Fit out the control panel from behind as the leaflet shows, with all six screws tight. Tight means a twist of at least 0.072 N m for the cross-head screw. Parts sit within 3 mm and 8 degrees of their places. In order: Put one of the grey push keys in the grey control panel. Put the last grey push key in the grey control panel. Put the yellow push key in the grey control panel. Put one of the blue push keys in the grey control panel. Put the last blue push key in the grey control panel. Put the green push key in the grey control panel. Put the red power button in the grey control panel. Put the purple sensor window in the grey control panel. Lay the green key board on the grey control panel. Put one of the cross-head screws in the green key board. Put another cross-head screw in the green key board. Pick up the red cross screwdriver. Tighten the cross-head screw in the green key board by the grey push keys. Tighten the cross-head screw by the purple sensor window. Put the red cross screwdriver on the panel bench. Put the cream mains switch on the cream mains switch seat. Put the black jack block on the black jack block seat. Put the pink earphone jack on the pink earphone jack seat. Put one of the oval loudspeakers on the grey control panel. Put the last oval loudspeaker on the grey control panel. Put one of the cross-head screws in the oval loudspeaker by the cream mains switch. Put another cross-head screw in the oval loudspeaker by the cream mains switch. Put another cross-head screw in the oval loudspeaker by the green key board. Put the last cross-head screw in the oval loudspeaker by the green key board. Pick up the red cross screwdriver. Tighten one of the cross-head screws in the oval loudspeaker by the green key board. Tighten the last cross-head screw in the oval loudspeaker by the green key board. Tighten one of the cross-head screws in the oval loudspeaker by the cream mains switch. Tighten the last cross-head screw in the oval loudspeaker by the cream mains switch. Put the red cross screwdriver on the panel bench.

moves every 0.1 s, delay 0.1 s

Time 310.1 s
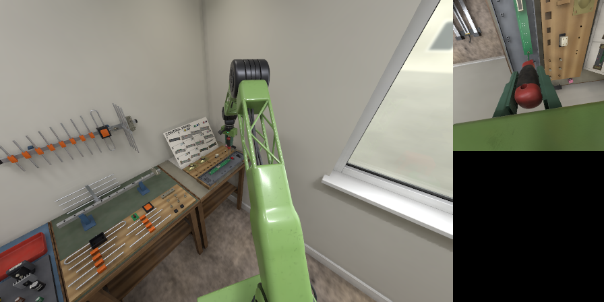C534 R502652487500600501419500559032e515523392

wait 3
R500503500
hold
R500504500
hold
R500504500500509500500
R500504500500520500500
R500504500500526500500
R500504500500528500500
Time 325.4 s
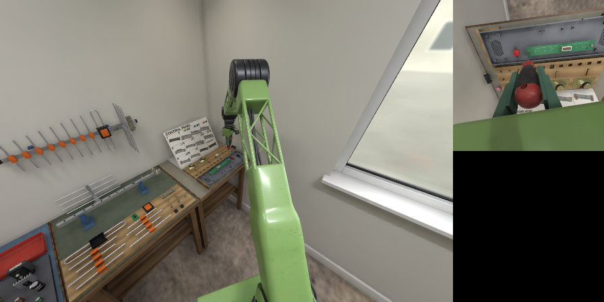C534 R502651486501600500446501416032e515523392

hold
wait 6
R500499500500495500500
R500499500500480500500
R500500500500466500500
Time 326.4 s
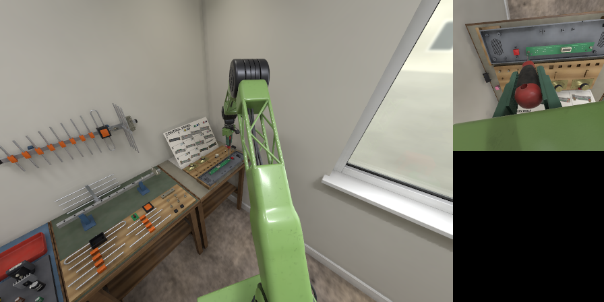C534 R502651487501600500453501412032e515523392

R500500499500461500500
R500500501499461500500
R500500501499461500500
R501501500500461500500
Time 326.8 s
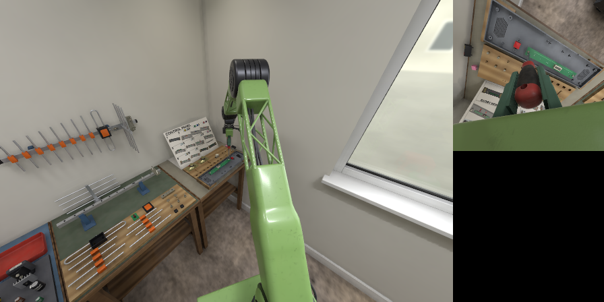C534 R502651487501600500510500401032e515523392

R500499500500461500500
R500499499500461500500
R500501499500460500500
R501499500500460500500
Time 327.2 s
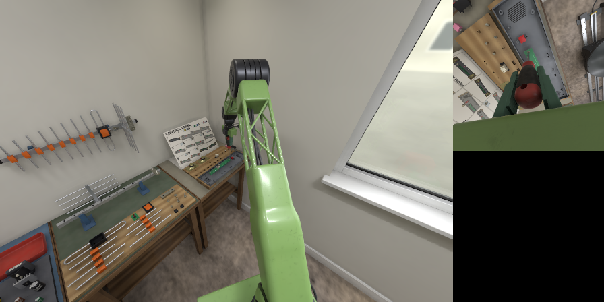C534 R502651486500600501565500424032e515523392

R499500500500461499500
R499500501499461499500
R500499501499461500500
R500500499500461500500
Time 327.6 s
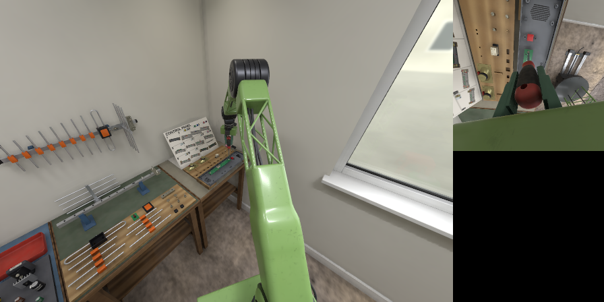C534 R502651487501600500597499476032e515523392

R500500499500461500500
R500499500500460500500
R501500500500460500500
R501499499500461500500
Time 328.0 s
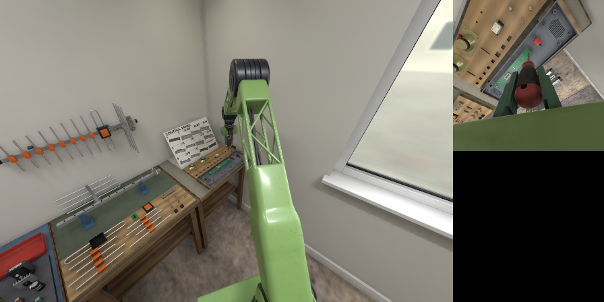C534 R502651487500600501590499543032e515523391

R500500500500461500500
R500501502499461500500
R499500500500466499500
R500500500500481500500
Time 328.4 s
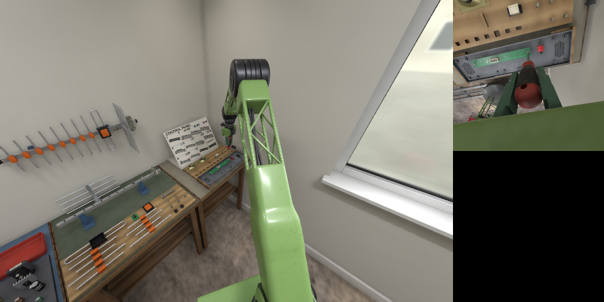C534 R502651487501600500552499585032e515523391

R500499499500494500500
R500500500
hold
hold
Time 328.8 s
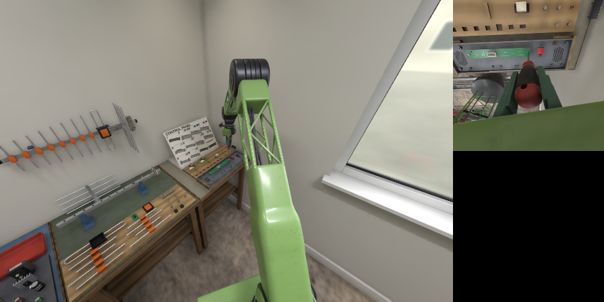C534 R502651487501600500548499588032e515523392

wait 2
R500501500
R500502500
R500502500
R500502500
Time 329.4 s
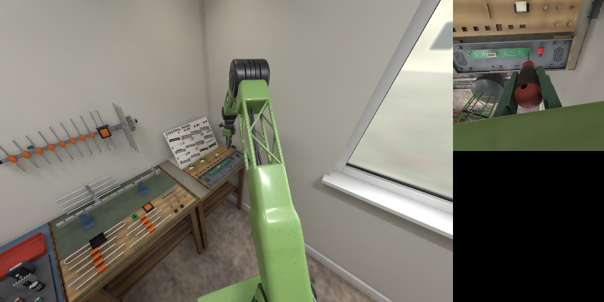C534 R502652487501600500548499588032e515523392

R500503501
hold
R500503500
hold
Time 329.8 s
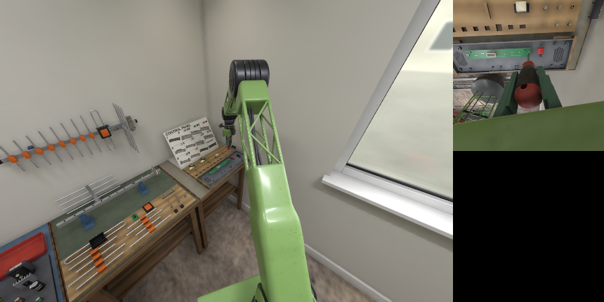C534 R502652487500600500548500588032e515523392

R500502500
hold
R500502500
hold
R500503500
hold
R500504500
R500504500500503500500
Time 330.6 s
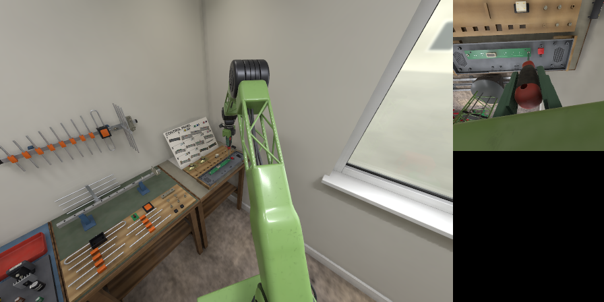C534 R502652487500600501548499588032e515523392

R500504500500513500500
R500504500500522500500
R500504500500526500500
R500504500500526500500
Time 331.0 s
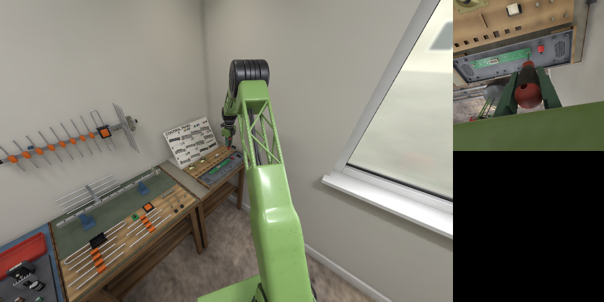C534 R502652487501600501567499574032e515523392

R500504500500526500500
R500504500500526500500
R500504500500526500500
R500504500500527500500
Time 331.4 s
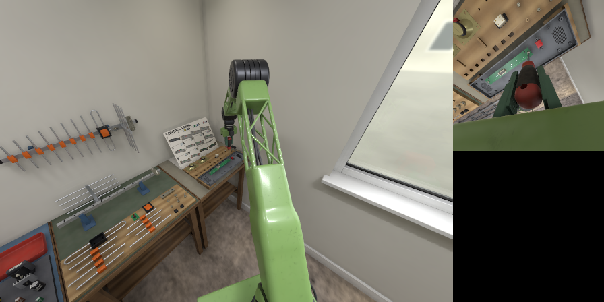C534 R502652487501600501593499538032e515523392

R500504500500527500500
R500504500500526500500
R500504500500526500500
R500504500500526500500
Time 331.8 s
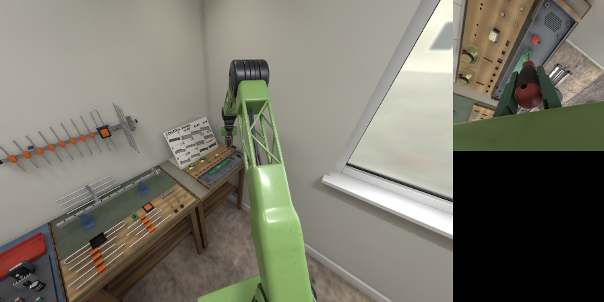C534 R502652487501600501600499498032e515523392

R500504500500526500500
R500504500500526500500
R500504500500526500500
R501504500500526501500
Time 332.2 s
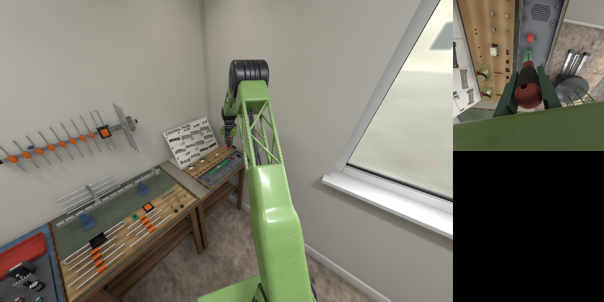C534 R502652487501600501591499460032e515523392

R501504500500527501500
R500504500500527500500
R499504500500526499500
R500504500500526500500
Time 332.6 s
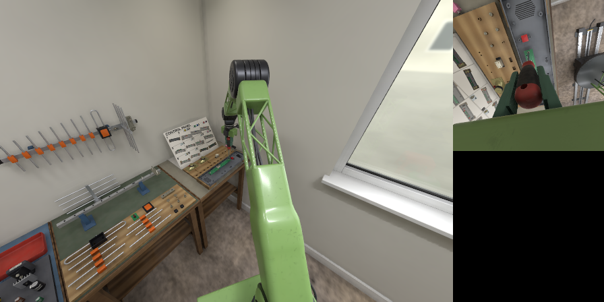C534 R502652487501600501568500427032e515523392

R501504500500526501500
R500504500500526500500
R499504500500526499500
R500504500500526500500
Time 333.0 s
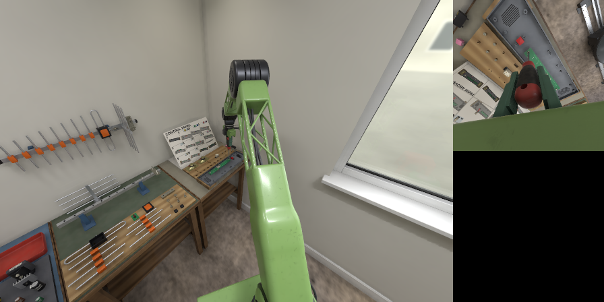C534 R502652487501600501535500406032e515523392

R501504500500527501500
R500504500500527500500
R499504500500526499500
R500504501500526500500
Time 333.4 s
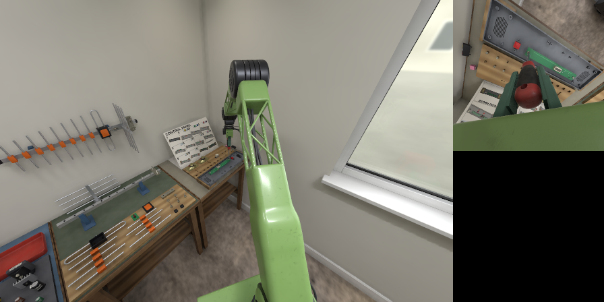C534 R502652487501600500495501400032e515523392

R501504501500526501500
R500504501500526500500
R499504499501526499500
R500503499501523500500
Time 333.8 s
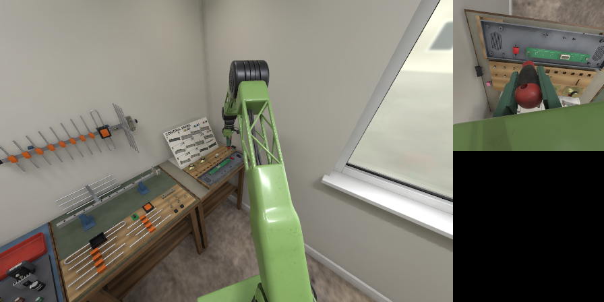C534 R502652487501600500456501410032e515524392

R501499500500511501500
R500499501499500500500
R499499500500496499500
R500499500500496500500
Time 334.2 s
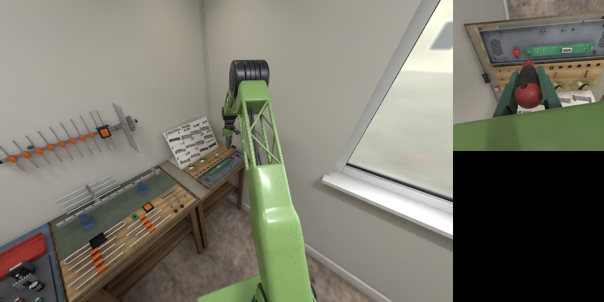C534 R502652487501600500450501413032e515523392

R501498500
R501498500
R500497500
hold
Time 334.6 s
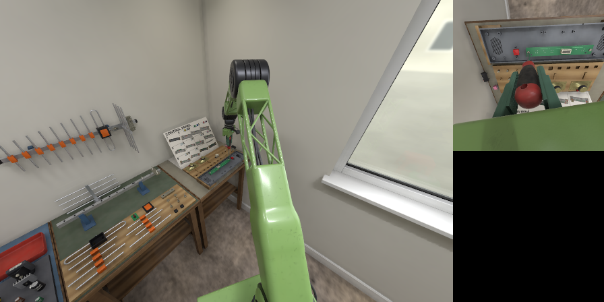C534 R502651487501600500452500412032e515523392

R500499500
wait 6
R500500500500495500500
R500500500500480500500
R500500500500466500500
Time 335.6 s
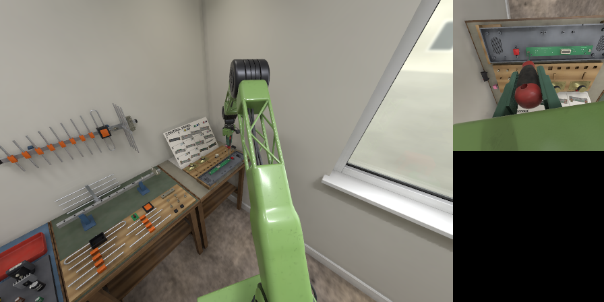C534 R502651487501600500459500409032e515523392

R500499500500461500500
R500499499500461500500
R500500499500461500500
R500500500500461500500
